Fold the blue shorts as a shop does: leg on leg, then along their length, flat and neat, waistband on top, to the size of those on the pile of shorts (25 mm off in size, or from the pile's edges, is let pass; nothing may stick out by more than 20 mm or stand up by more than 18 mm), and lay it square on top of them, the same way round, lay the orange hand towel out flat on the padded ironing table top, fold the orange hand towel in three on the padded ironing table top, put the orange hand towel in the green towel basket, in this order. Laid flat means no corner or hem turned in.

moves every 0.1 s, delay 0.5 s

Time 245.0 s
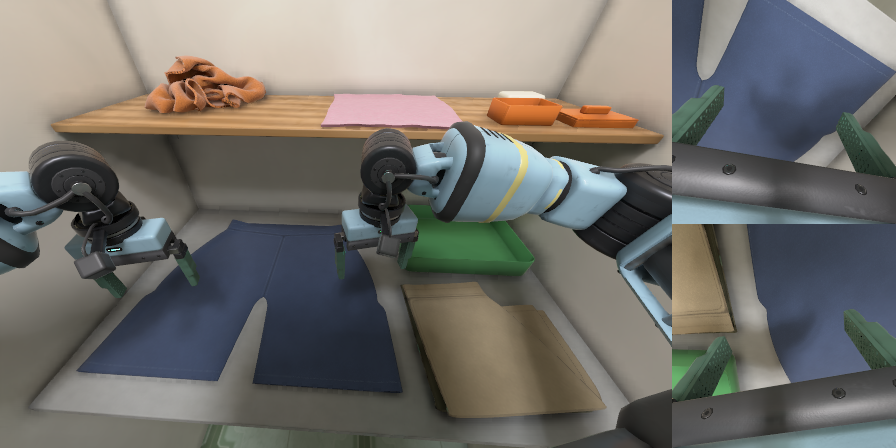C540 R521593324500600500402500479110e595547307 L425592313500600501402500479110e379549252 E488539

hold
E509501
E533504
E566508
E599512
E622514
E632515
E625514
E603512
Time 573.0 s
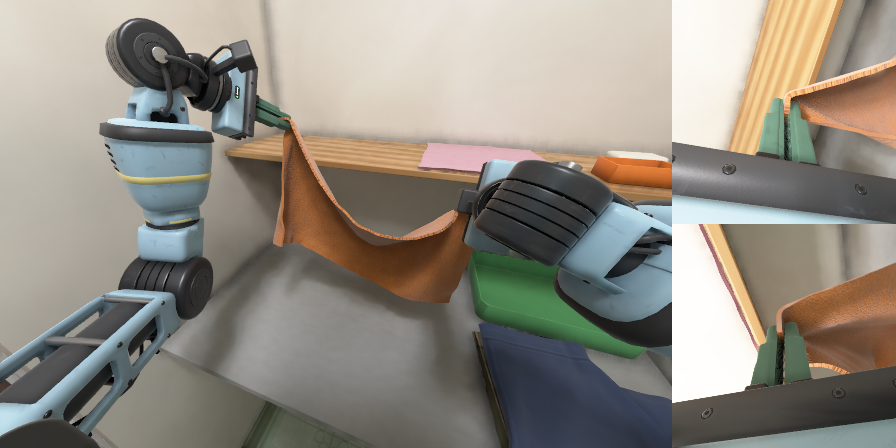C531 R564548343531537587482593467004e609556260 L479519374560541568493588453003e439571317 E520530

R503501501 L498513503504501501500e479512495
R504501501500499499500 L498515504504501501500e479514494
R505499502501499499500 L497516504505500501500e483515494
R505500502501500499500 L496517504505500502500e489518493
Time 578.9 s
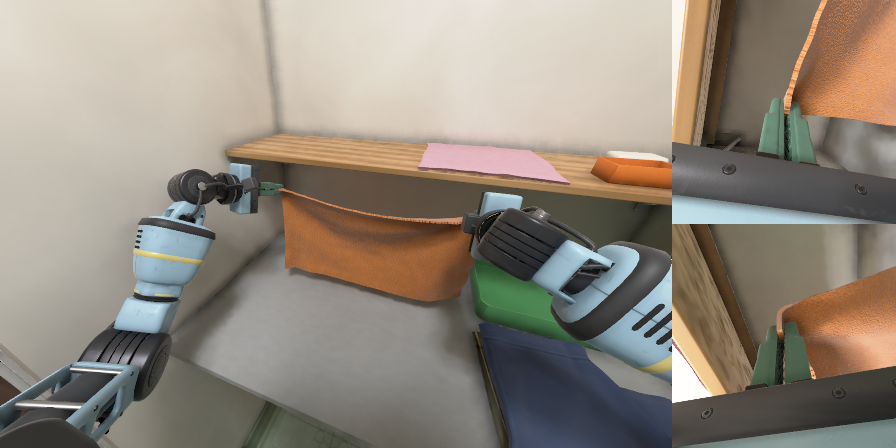C531 R579564361532531590490595471004e612566257 L466564400562529573490595471003e421599303 E520530

hold
hold
hold
hold
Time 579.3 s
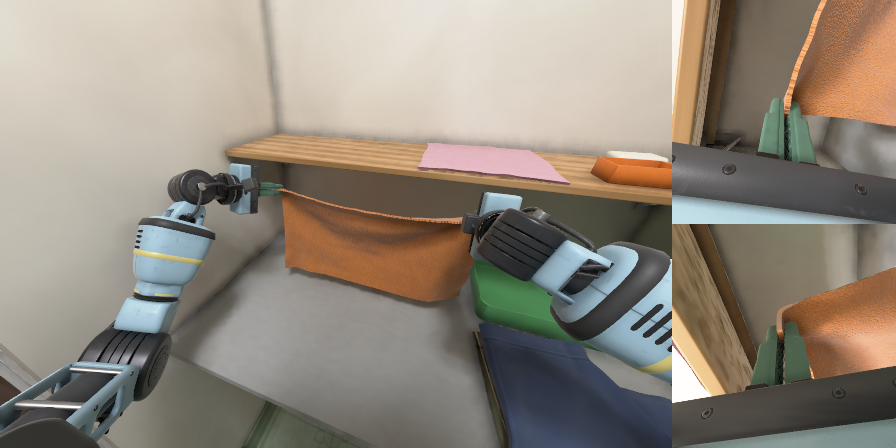C531 R579564361532531590490595471004e612566257 L465564400562529573490595471003e421599303 E520530

hold
hold
hold
hold
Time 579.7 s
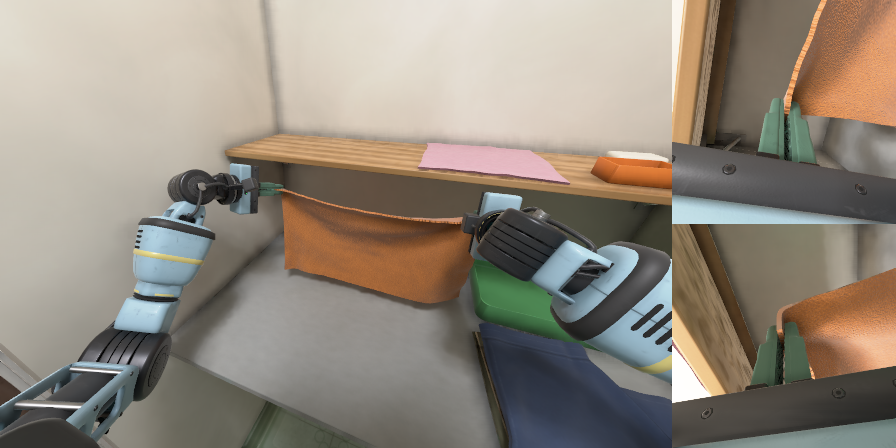C531 R579564361532531590490595471004e612566257 L465564400562529573490595471003e421599303 E520530

hold
hold
hold
hold
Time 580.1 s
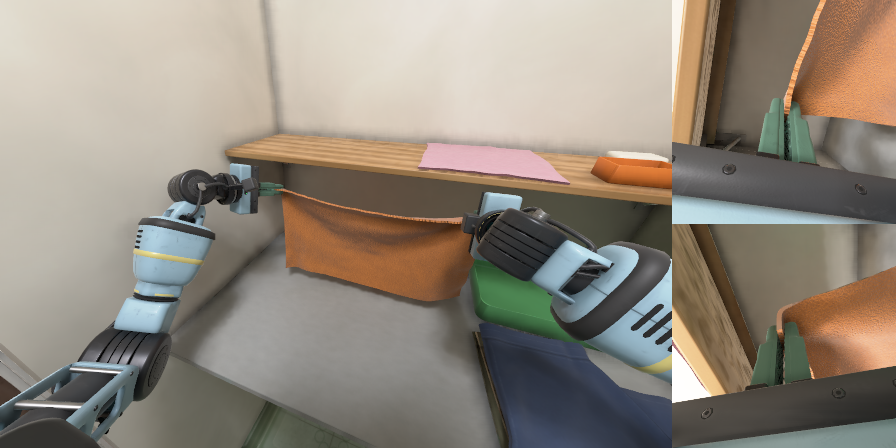C531 R579564361532531590490595471004e612566257 L465564400562529573490595471003e421599303 E520530

hold
hold
hold
R499502497 L499502497
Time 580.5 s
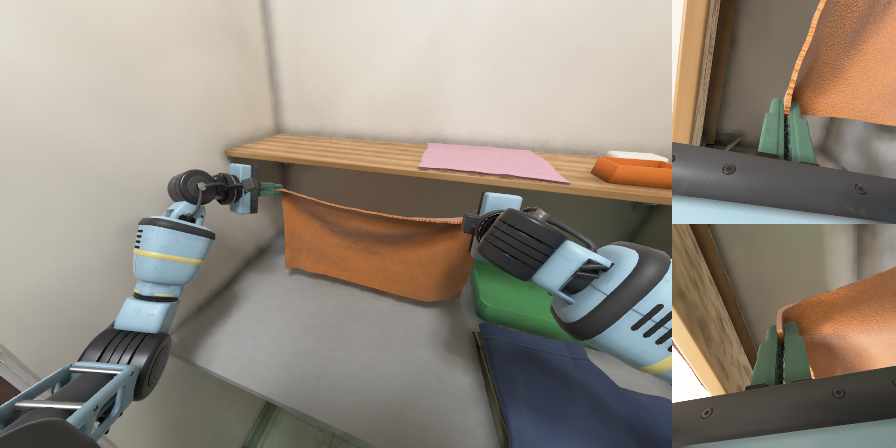C531 R579564361532531590490595471004e612566257 L465564400562529573490595471003e421599303 E520530

R498505494 L498505494
R498507492499500500500 L497507493e499508494
R498508491 L496508492499501500500e499508494
R498509491 L496508491
R498509490499501501500 L496509491
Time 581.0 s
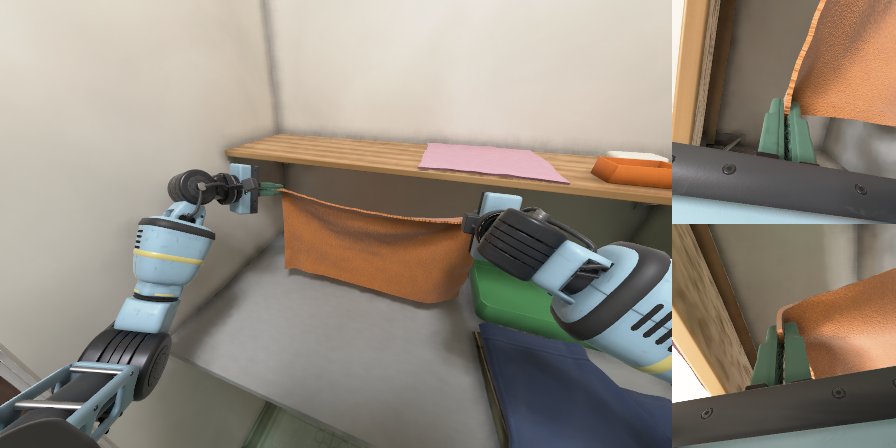C531 R579564361532531590490595471004e612566257 L465564400562529573490595471003e420599302 E520530

R497509490e504502496 L496509491
R496510489 L496510490499500501500
R496511489 L496511489
R496511489499500500500 L496511489
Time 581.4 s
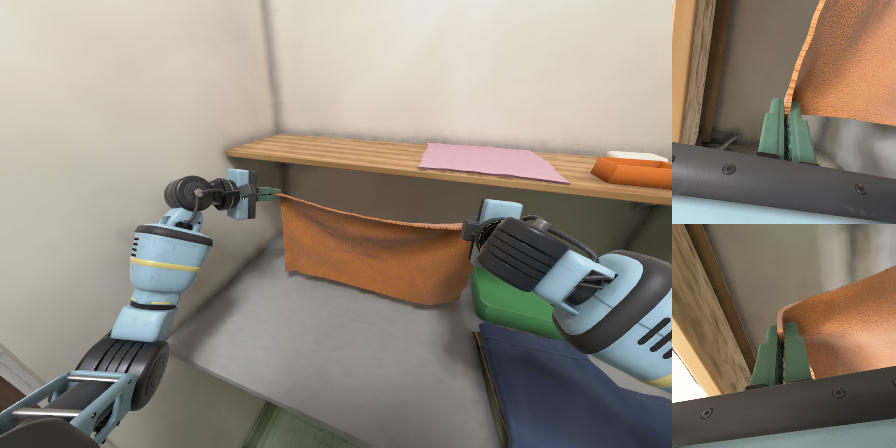C531 R578567357531532590490595470004e614568255 L464567397562529573490595470003e419603300 E520530

R496513488 L496513488
R496513487 L495513487499500500500
R495514486499500501500 L495513486
R494514486 L495514486e496512486
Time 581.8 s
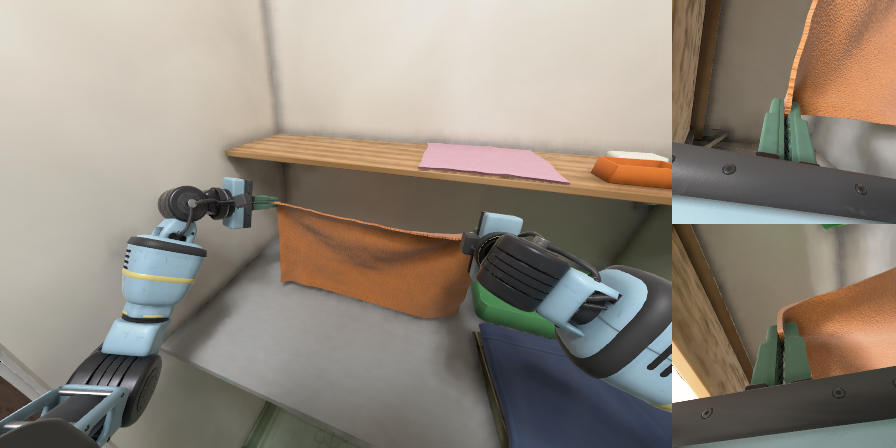C531 R576571352532533589489595469004e615570253 L462571392562531572489595469003e417607295 E520530

R495515485 L495515485499500500500e497512485
R495516485499500500500 L495516485e495511484
R495516485 L494516485e494510483
R494517485499500500500 L494517484499500501500e495511482
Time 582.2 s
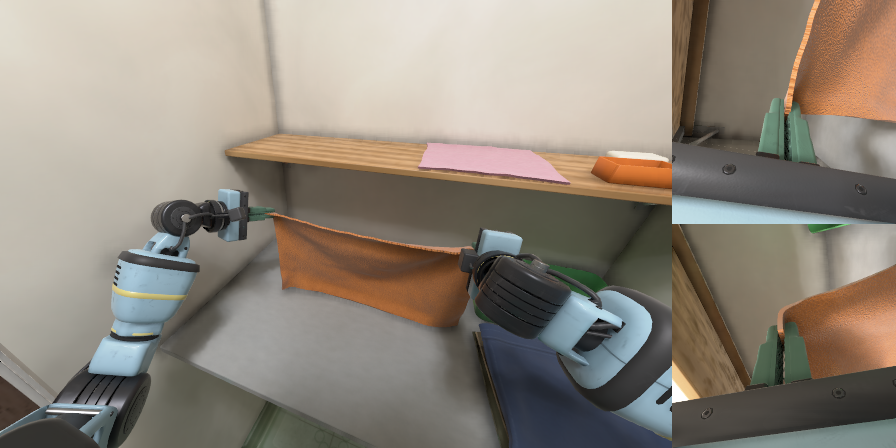C531 R574577347532534589489594468004e616573251 L460577387562531572489594468003e414611290 E520530

R494517484499500500500 L495516484
R494518484 L495517484
R494518484499500500500 L494517484499501500500
R494518484 L494517484
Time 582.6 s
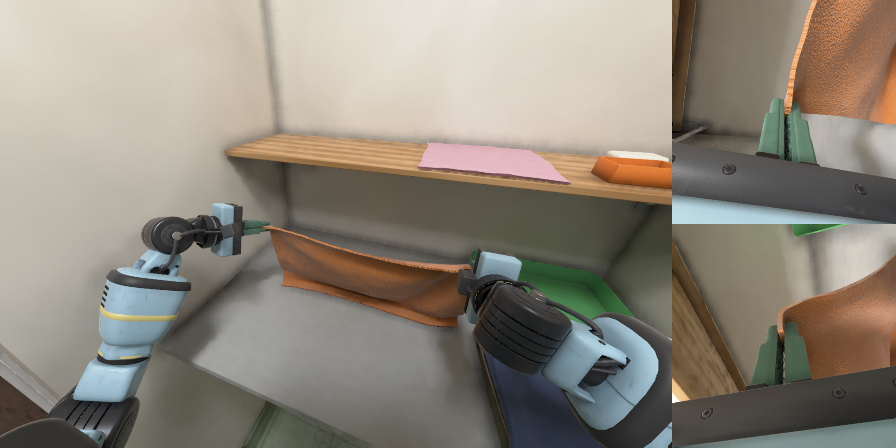C531 R572584340531535588488594467004e617577249 L458584380562532572489594467003e412617282 E520530

R494517484499500501500e501507495 L494517484499500500500
R494518484 L495518483
R495517484499500500500 L494517484499500501500
R495518484 L494517484e499507479
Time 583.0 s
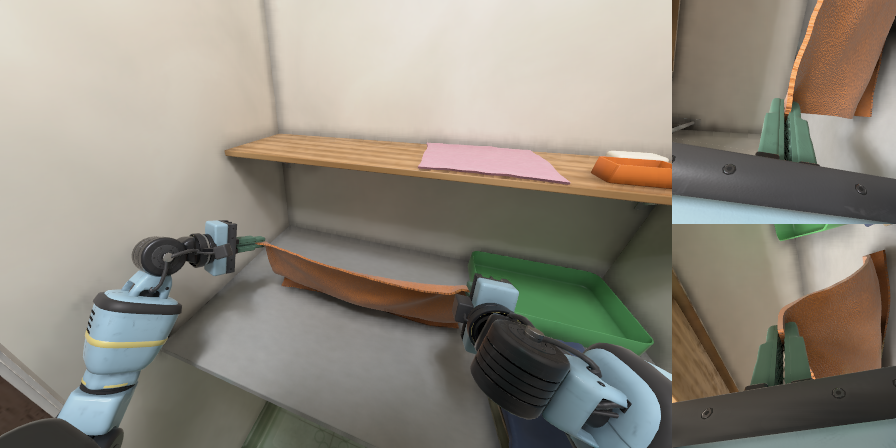C531 R569592333531536588488593466004e618582246 L455591373561534571488593466003e409621273 E520530

R494518484499501500500 L494517484499500500500
R494519484499501500500 L495518485499500500500
R494518485499500501500 L495518485
R495518485498500501500 L495517485499500500500
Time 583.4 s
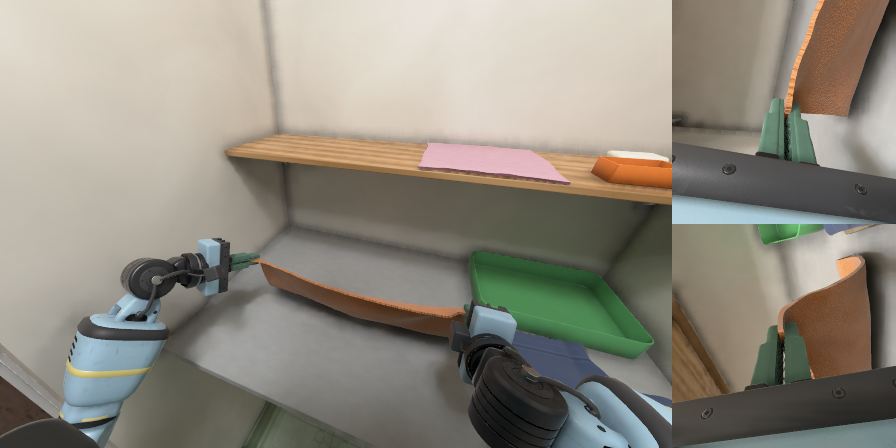C531 R567599326531537587487593465004e618586243 L453599366562535571488593465003e407625264 E520530

R495518485 L495517485499500501500
R495517486 L494517485499500501500
R495517486499500500500 L494516486499500500500
R495517486e499507495 L495516486499500500500e502503481
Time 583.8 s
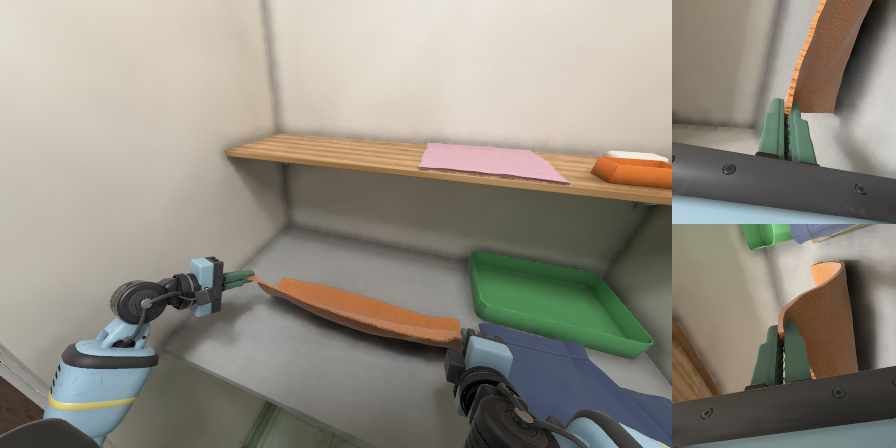C531 R564608319531539587487592463004e618591240 L450607359561536570487592464003e407628254 E520530

R495516486499500500500e499506495 L495516486e503503481
R495515486e499507495 L495515486499500501500e501502482
R495514486499500501500 L496514486
R495513487 L495513487499500500500
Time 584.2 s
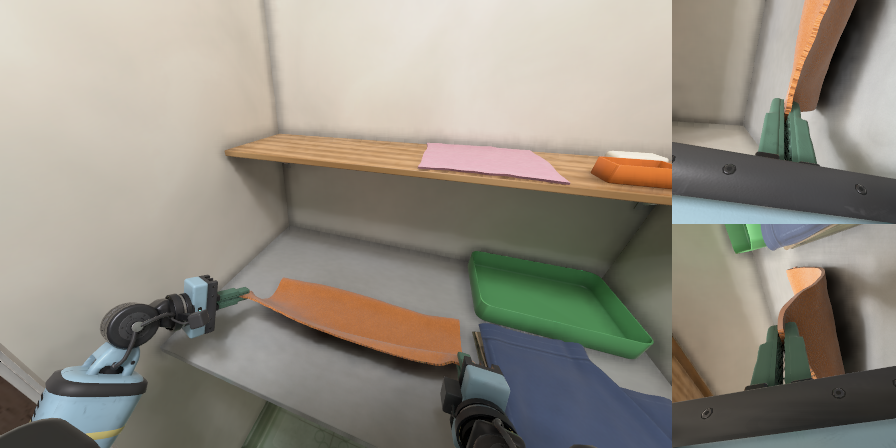C531 R562615312531540586486591462004e617596237 L448614352561538570487592462003e406629245 E520530

R496512487499500500500 L495512487499500500500
R495512487 L496511488
R495511488 L496511488499500500500
R496510489 L495510488
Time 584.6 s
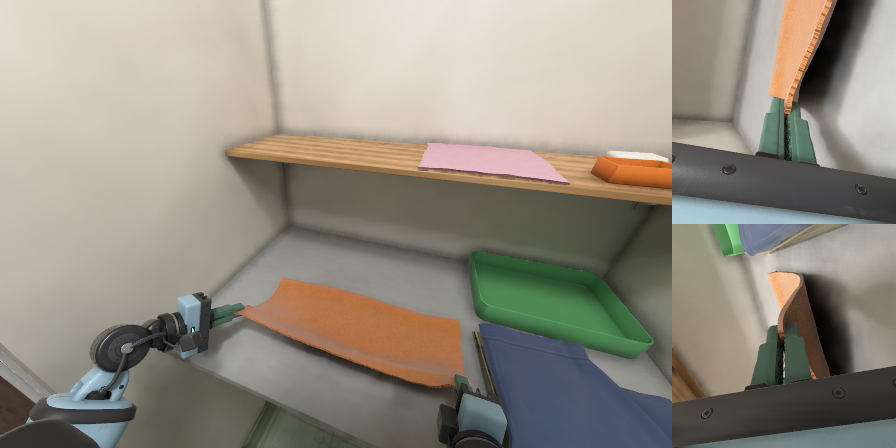C531 R560622306530542586486591461004e616599235 L446621346561539569486591461003e406630236 E520530

R496509489499500500500 L495509489
R496509489 L496509489
R496509489 L497508490499500500500
R497507490 L497507490
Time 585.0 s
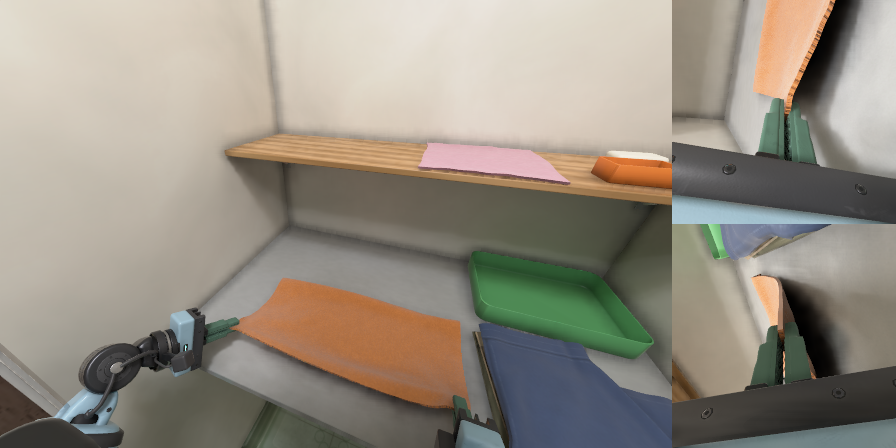C531 R558628300530543585486590460004e615602233 L444626340561540569486591460003e406629229 E520530

R497507491 L497507491
R497506492 L497506492
R498503495 L498504495499500501500
R499501498499500501500
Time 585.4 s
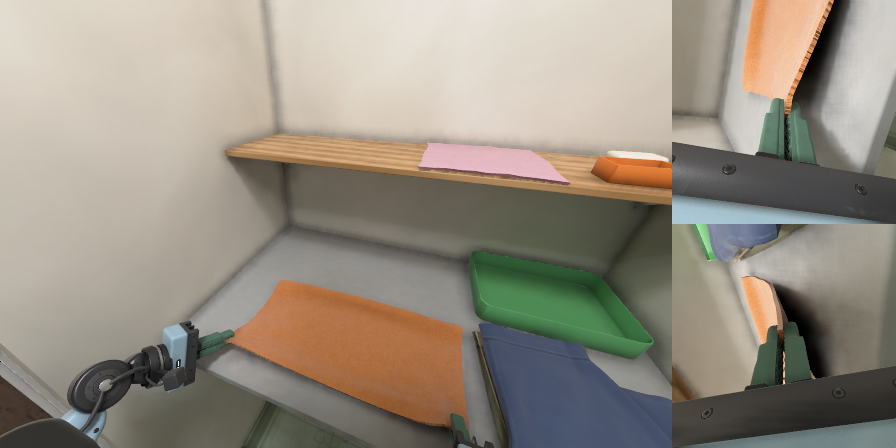C531 R556632295530543585486590459004e614605230 L442630335561540569486590459003e406629223 E520530

hold
R500500501500500500500
Re500498503
R500500500
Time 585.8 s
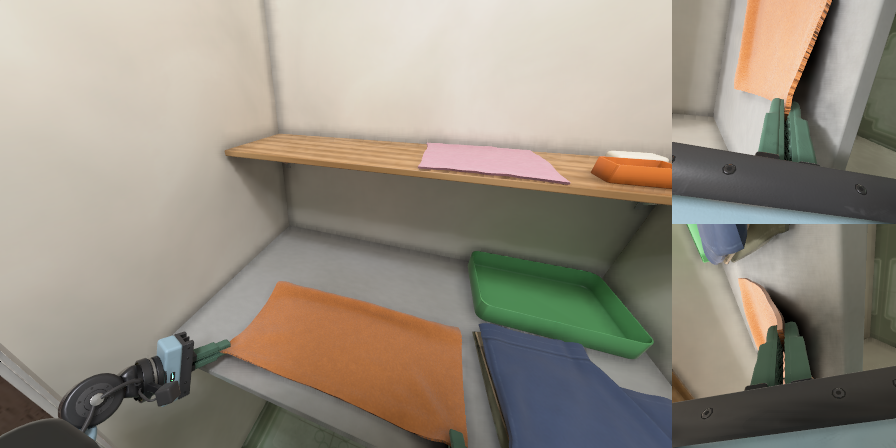C531 R555634292530543585486590459004e613607229 L441633332560541569486590459003e406628219 E520530

R501499500 L500499501
R502494504 L501495504
R503489508 L502490507501500500500e502503510
R503487510501500500500 L503487510
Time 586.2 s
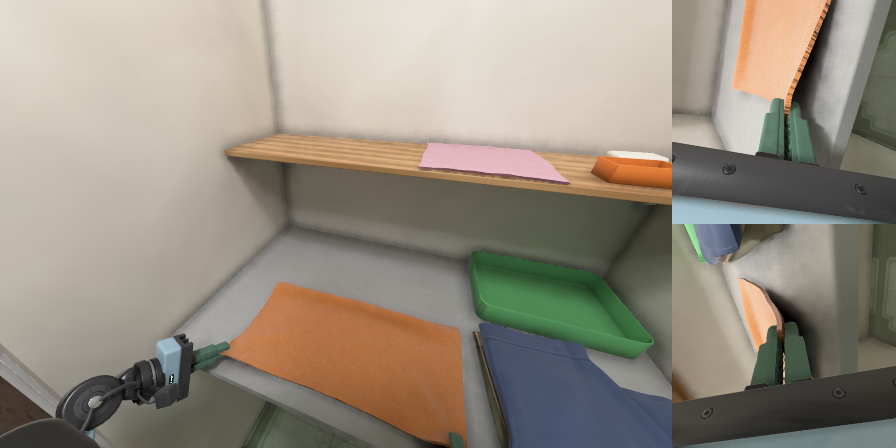C531 R555635291530544585485590458004e613607229 L441633332560541568486590458003e406628219 E520530

R504485510 L504485511501500499500
R505484511501500499500 L505484511
R505483512 L504483512501500500500
R505482513501500500500e502488509 L504483513
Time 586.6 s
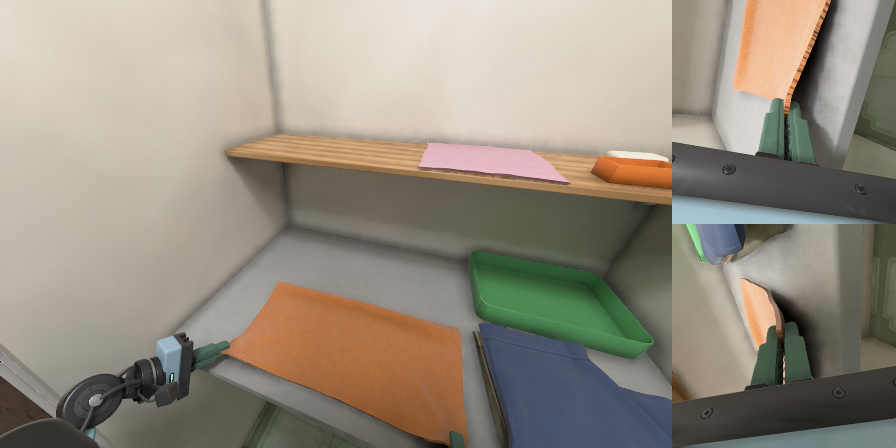C531 R555633293530544585485590459004e614605230 L441632333560541568486590459003e406628221 E520530

R505481514 L505482514501501500500
R505480515501500499500 L506481515
R506480515502500499500 L505480515502500500500
R506478516 L505478515e502500523
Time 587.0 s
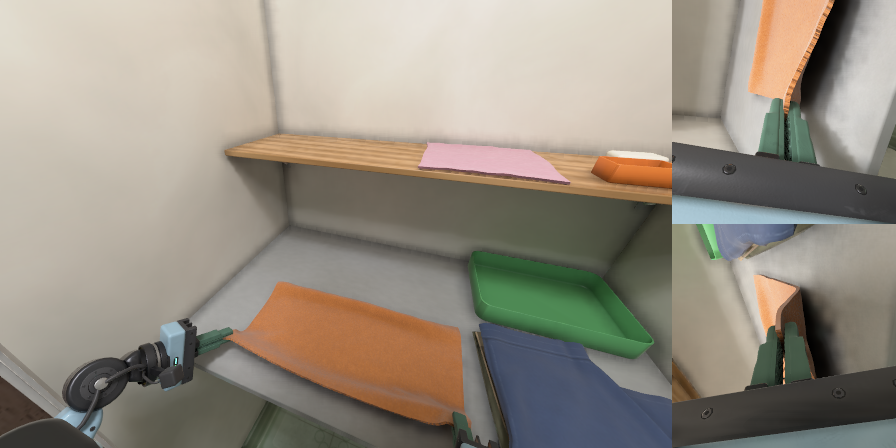C531 R557626297530542585486591460004e615602232 L443625338561540569486591460003e405629228 E520530

R506478516501500500500 L506478516501500499500
R506476518502500499500 L507477518502500499500
R507476518502500499500 L507476518
R507475518 L506474518502500500500
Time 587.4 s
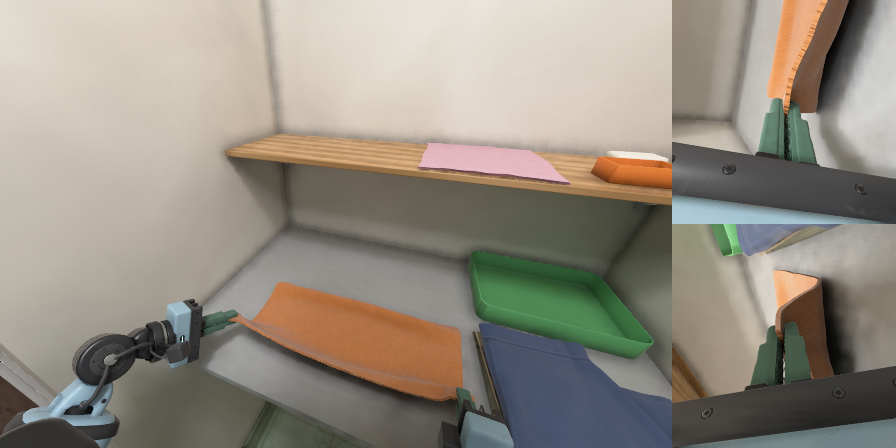C531 R559618304530541586487591461004e616597236 L445617344561539569486591461003e404628238 E520530

R507475518502500499500e503483510 L507475518502500499500
R506474519 L507475519502500499500
R507474520502500499500 L507474520502500499500
R507475520502500499500 L506475520502500499500e505491529
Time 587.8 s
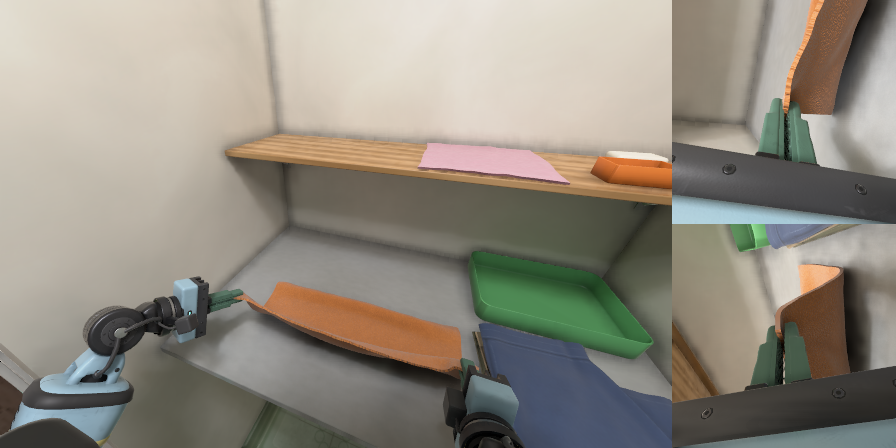C531 R562608311531538587487592464004e617592239 L448607351561536570487592464003e404627250 E520530

R507476520502500500500 L507476519502500500500e507491527
R507476520503500500500 L508476520503500500500
R507477520503500499500 L508477521503500499500
R508478520502500499500 L507478521502500499500
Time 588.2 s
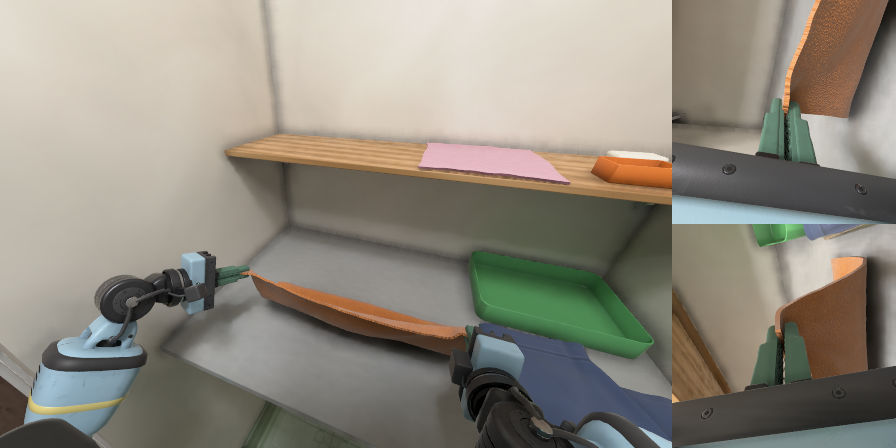C531 R565596320531536588488593466004e618585244 L451595360562534571488593466003e404623263 E520530

R508477521502500499500 L507477521503499499500
R508477521503500499500 L507477520503499499500
R507478520503500499500 L507477520502500499500e510488523
R507479520 L507479520502500499500
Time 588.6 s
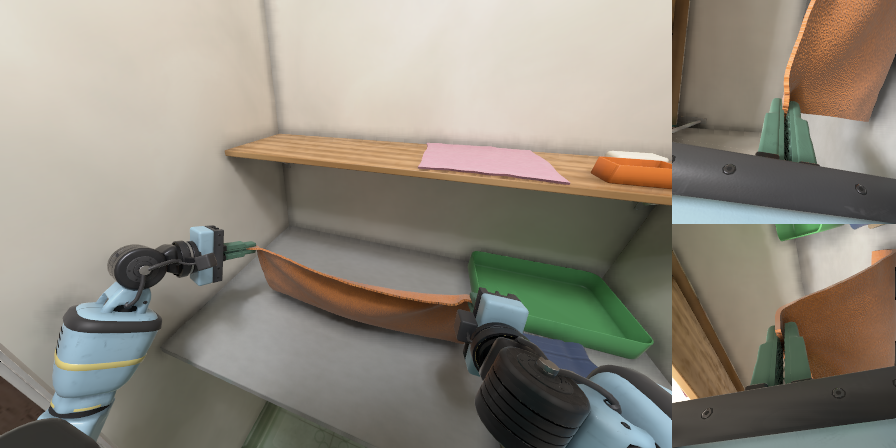C531 R568586329532533589489595469004e618580247 L454585369562531572488595469003e406619275 E520530

R507481520502500499500e498487506 L507481520503500499500
R507482520503500499500 L507483520
R507486519 L507486519502500499500
R507491519502500499500 L507490519502500499500
